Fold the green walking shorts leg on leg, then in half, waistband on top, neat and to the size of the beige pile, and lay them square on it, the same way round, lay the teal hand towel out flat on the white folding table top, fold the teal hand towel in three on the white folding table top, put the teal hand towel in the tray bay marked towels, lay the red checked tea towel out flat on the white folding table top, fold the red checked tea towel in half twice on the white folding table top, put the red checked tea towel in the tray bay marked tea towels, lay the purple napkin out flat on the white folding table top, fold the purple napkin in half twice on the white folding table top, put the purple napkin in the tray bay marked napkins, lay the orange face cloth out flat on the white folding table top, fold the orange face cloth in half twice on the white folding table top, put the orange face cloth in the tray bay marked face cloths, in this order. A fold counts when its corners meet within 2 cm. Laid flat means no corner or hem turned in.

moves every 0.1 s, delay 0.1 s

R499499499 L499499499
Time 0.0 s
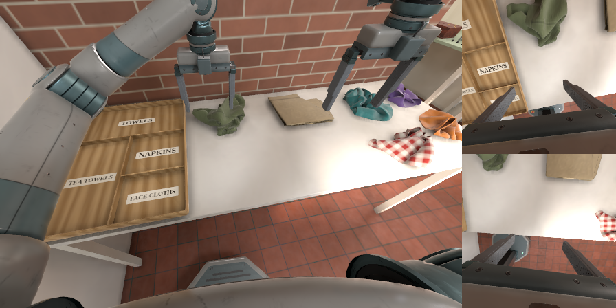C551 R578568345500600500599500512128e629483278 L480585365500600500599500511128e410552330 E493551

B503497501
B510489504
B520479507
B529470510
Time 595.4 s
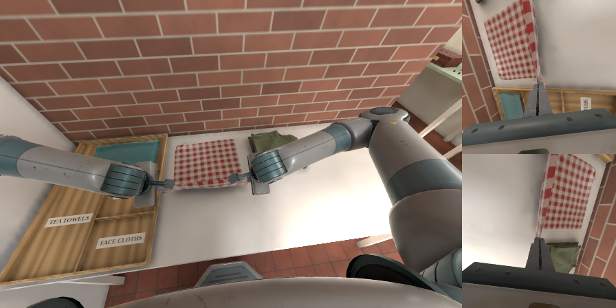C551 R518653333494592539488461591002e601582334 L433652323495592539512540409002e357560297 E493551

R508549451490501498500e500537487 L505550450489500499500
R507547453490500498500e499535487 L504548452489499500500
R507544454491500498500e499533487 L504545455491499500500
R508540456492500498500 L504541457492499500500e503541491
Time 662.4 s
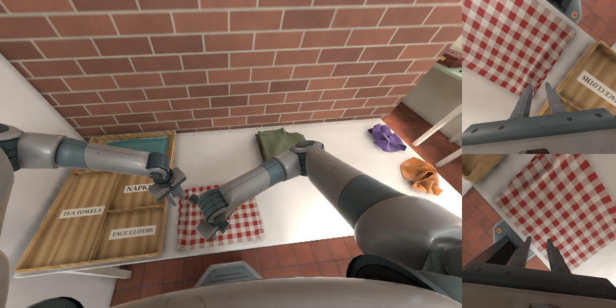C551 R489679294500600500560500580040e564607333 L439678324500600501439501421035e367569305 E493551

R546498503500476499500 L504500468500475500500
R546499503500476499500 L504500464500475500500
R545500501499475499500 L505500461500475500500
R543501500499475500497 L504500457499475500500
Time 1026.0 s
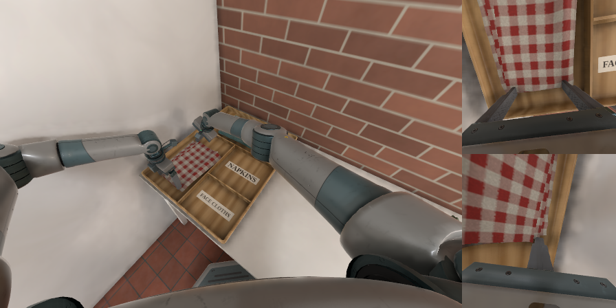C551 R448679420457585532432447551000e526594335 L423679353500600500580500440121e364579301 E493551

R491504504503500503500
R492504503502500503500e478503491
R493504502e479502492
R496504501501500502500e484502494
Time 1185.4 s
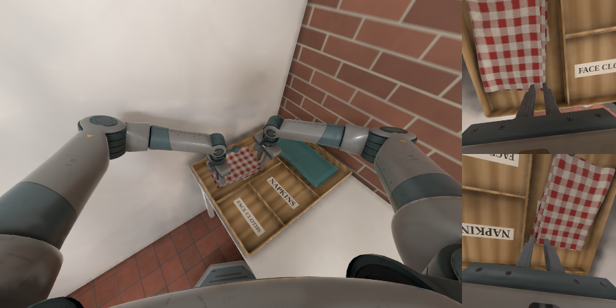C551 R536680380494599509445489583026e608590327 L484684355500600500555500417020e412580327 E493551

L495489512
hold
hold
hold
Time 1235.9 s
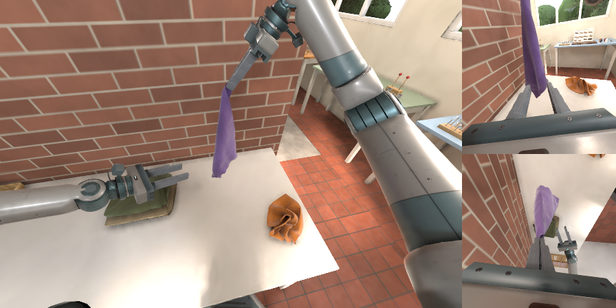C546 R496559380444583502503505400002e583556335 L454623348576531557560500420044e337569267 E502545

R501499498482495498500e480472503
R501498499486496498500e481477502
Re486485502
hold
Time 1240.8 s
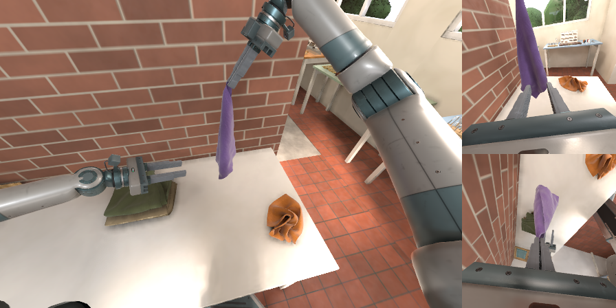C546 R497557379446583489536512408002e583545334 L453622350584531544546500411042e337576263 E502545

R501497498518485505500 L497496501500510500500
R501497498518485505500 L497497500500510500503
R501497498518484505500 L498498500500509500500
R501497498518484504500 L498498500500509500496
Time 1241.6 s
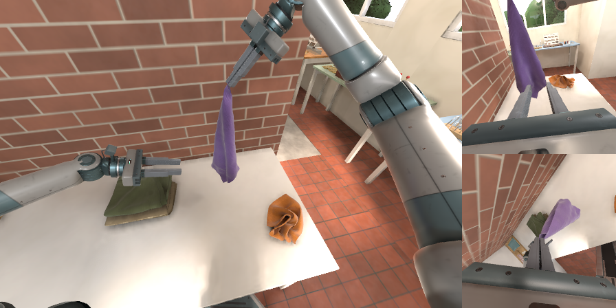C546 R496556379439580503562549438002e590551333 L450621350592532525527499404040e340582266 E502545

R501496498518484499500 L496504500495499509500
R502496498518484498500 L496505499494498510503
R502496498518484497500 L496507499494497510500
R502496498518484497500 L496508499494497510494
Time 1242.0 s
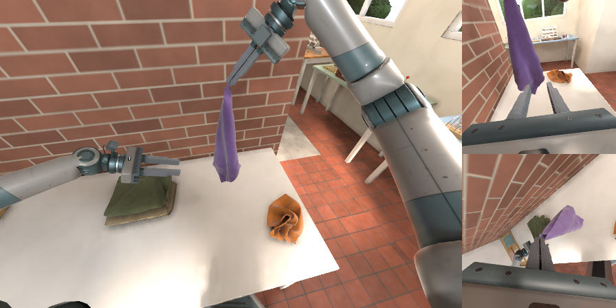C546 R496555379440580507570557457002e591552332 L449622351588540524527497404043e339579267 E502545

R501496498518484497500 L496509499494497510500
R501497498518485497500 L496510500494497511500
R501497498518485497500 L496511500494497511500
R501497498518484498500 L495512500494497511500
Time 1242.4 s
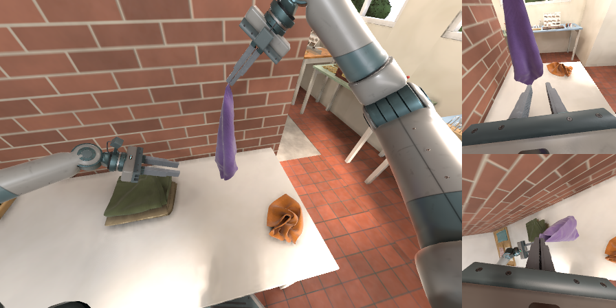C546 R496554379441580513578560484002e592552332 L447626351582552523531493405037e339575270 E502545

R501497498518484498500 L495512499494497510500
R501497498518484498500 L494512499494496510503
R501497498518484497500e506501498 L495512499495497510500e502498508
R501496498518485497500 L495512499495497511495e504495513
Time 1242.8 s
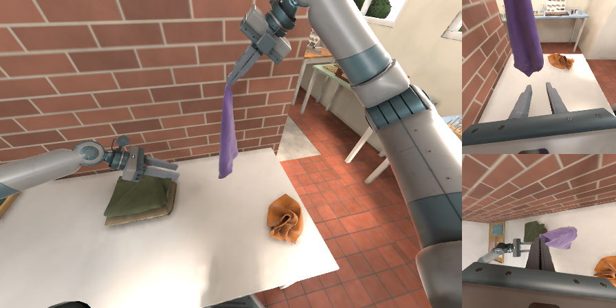C546 R496553379440578517580560507002e593553332 L445630351576561523535491407040e340574271 E502545

R501496498518485496500 L495511499495497512500
R502497498517485495500 L494511498494497514500
R502498499517484494500 L493511498494498516500
R503498499517484494500 L493512498494499517500
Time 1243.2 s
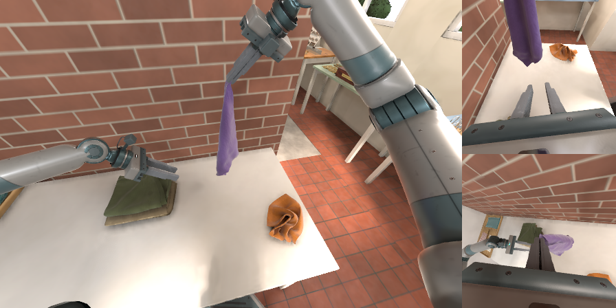C546 R496552379441577523579551534002e595552331 L443634351565573520539490409033e341572276 E502545

R502498499517485493500 L493512498494499518500
R502497499517485493500 L493512498495499518500
R502497499517485493500 L492512498495499519503
R502497498517485493500 L491513497495499519500
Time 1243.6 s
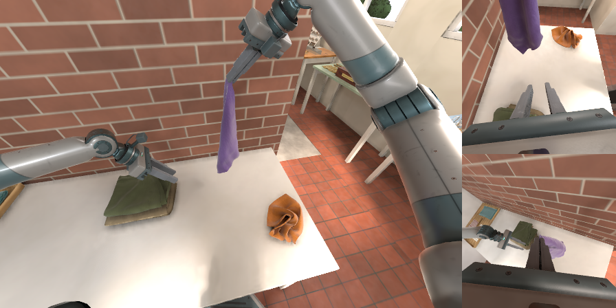C546 R497552379442577527576539552002e596552331 L441637350552584517542492409033e343571281 E502545

R501497497518485493500 L491512498494498519495
R501497497518485493500 L491513498494498518494
R501497498517485493500 L491512498494498518500
R501497498517485493500 L491511498495499518500
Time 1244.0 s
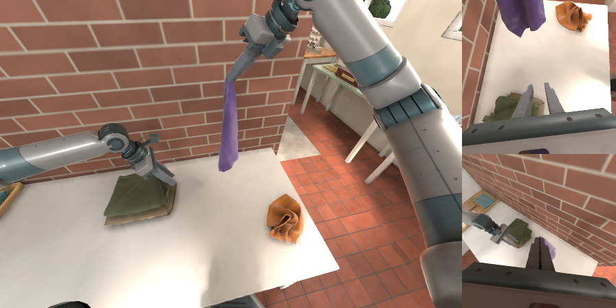C546 R497551379443576533567519572002e597551330 L438642350532594511545495411030e349571291 E502545

R501498499515487493500 L493509498496499516500
R500498499512490495500 L494507498497500513500
R500499499507493497500 L497504498498500509500
hold
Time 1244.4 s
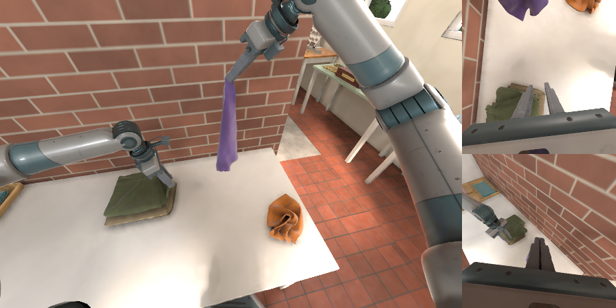C546 R496551379444574536559506581002e598551330 L435645350519598508546498411030e352572296 E502545

R501499498
R501499498501500500500
hold
hold
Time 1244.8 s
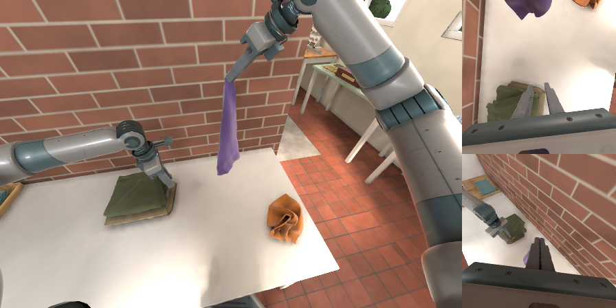C546 R496551379444574536557504582002e598551330 L435645350516598507546499411030e354572298 E502545

hold
hold
hold
L500500498
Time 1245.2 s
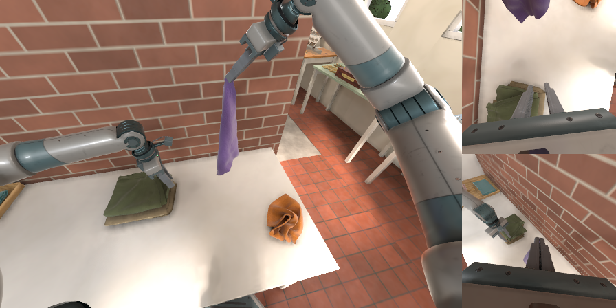C546 R496551379444574537558503582002e598551330 L435645350516598507546499411030e354572298 E502545

hold
hold
hold
hold
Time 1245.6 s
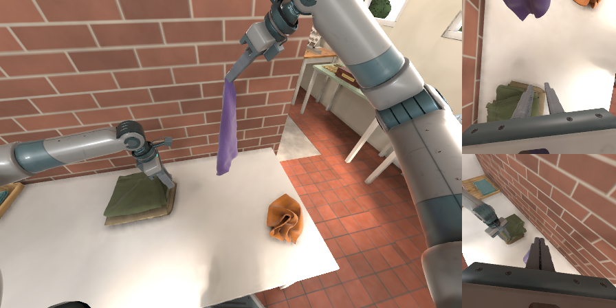C546 R496551379444574537558504582002e598551330 L435646349516598507546499411030e354572298 E502545

hold
hold
B500502500
B499507501
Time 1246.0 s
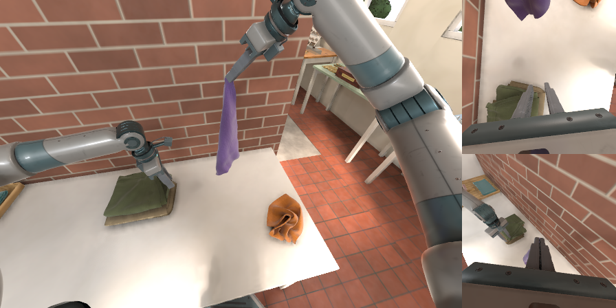C546 R496551379444574537558504582002e598551330 L435646349516599507546499411030e353572298 E502545

B497513502
B496519503
B495525503
L498499499 B495531504
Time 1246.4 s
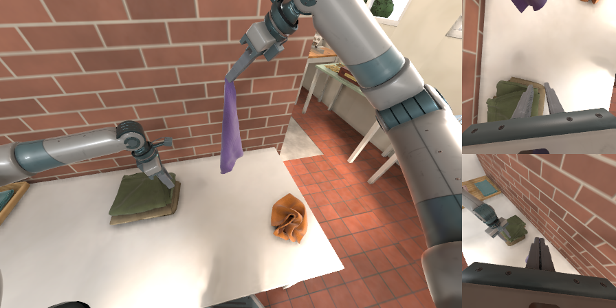C546 R496551379443574536558504582002e599551330 L435645349516599507546499411030e354572298 E502545

B493536505
B492540505
B491545506
B491550507
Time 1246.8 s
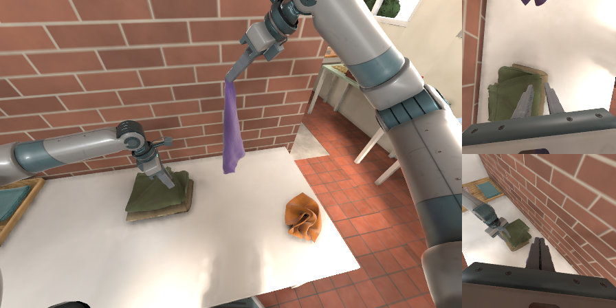C546 R496551379444574536558504582002e598551330 L435645349516599507546499411030e353572298 E502545

B490554507
B489558507
B488561508
B488564509
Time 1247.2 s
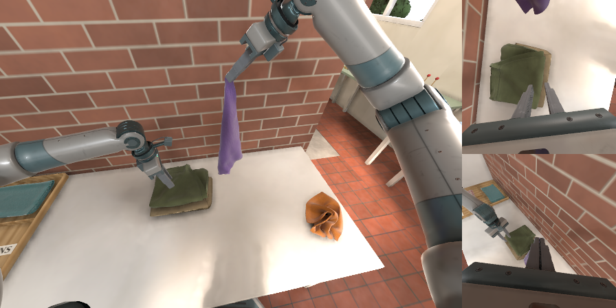C546 R496551379444574536558504582002e598551330 L435645349516599507546499411030e353572298 E502545

B487567509
B487569509
B486570509
B486571510
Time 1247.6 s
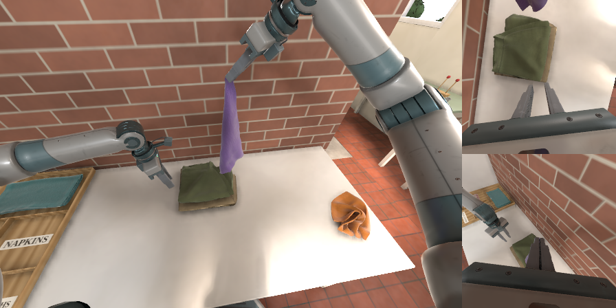C546 R496551379444574537558504582002e602551330 L435645349516598507546499411030e358572299 E502545

B486571510
B486571510
B486571509
B487571509
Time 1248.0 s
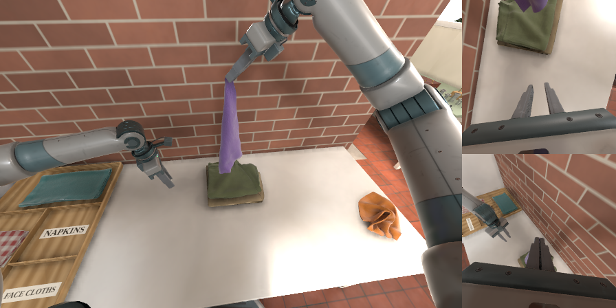C546 R496551379444574537558503582002e598551330 L435646349516598507546499411030e354572298 E502545

B487569509
B487567509
B487564509
B488562508
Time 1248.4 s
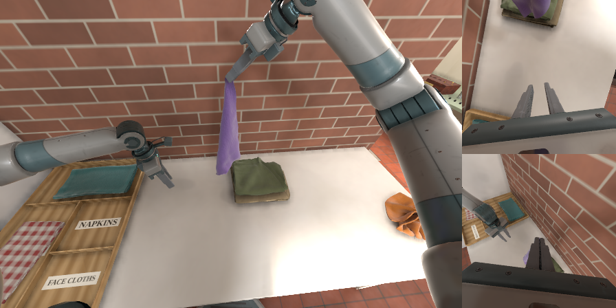C546 R496551379444574537558503582002e603551330 L435646349516598507546499411030e358572299 E502545

B489558508
B490555507
B490550507
B491546506
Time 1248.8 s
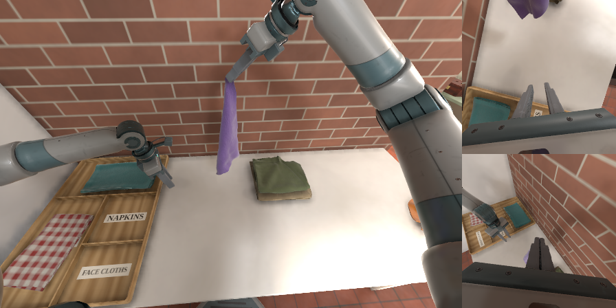C546 R497551379444574537558503582002e602551330 L435646350516598507546499411030e357572299 E502545

B492541506
B493536505
B494531504
B495526503
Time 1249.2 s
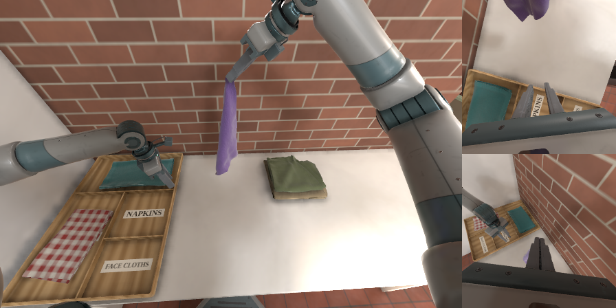C546 R497551379444574537558503582002e601551330 L436646350516598507546499411030e356572299 E502545

R503499499 B497520503
B498514502
B499508501
hold
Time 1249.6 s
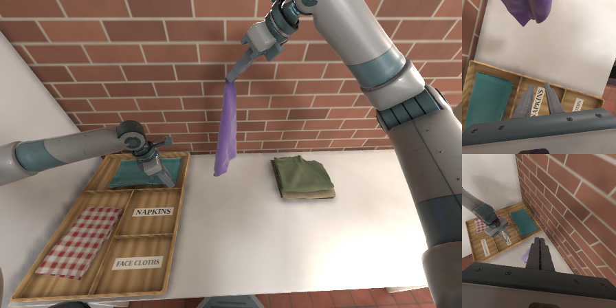C546 R497551379444574537558503582002e599551330 L436646350516598507546499411030e355572298 E502545

hold
hold
hold
hold
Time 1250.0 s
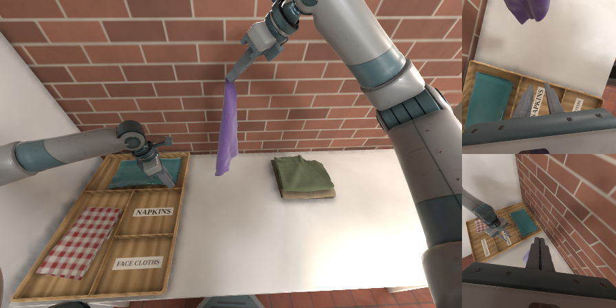C546 R496551379444574537558504582002e598551330 L435645349516599507546499411030e353572298 E502545

hold
hold
hold
hold
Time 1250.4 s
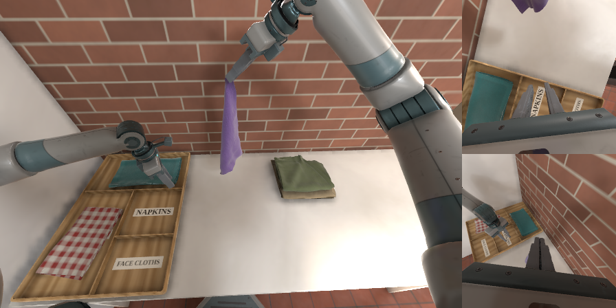C546 R496551379444574537558503582002e598551330 L435646349516598507546499411030e354572298 E502545

hold
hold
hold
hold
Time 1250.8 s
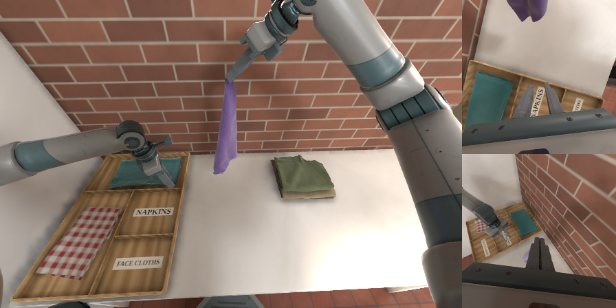C546 R496551379444574537558503582002e598551330 L435646349516598507546499411030e354572298 E502545

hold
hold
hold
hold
